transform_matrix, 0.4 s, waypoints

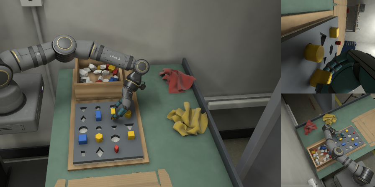R 481 -55 59, -68 1 -73, -2 -100 0, 26, tips 12 19 104, 17 58 105, 4 58 105. Base. Camera 421 -851 897, 15 72 -67, 99 -16 5
matrix: 0.732 -0.016 -0.681 0.481 -0.014 -1.000 0.008 -0.055 -0.681 0.004 -0.732 0.059; gripper: 0.026; thumb: 0.012 0.019 0.104; index: 0.017 0.058 0.105; middle: 0.004 0.058 0.105
base: 0.000 0.000 0.000

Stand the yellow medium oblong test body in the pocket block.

matrix: 0.733 -0.018 -0.680 0.480 -0.018 -1.000 0.007 -0.056 -0.680 0.007 -0.733 0.049; gripper: 0.012; thumb: 0.014 0.030 0.102; index: 0.017 0.050 0.103; middle: 0.004 0.055 0.104
